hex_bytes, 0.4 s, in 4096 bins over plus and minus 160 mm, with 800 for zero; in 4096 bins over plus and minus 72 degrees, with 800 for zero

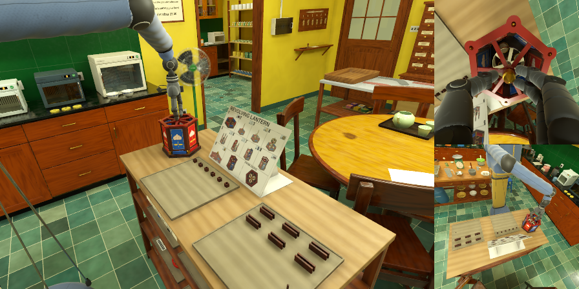R -237 465 1288, 1 100 -1, -2 1 100, 32, tips 0 -28 177, 15 26 178, -15 26 178. Base. Camera 679, -2 45 89, 100 5 0

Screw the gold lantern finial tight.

7D48138018017FE333CBF800800800800800800800800800800800800
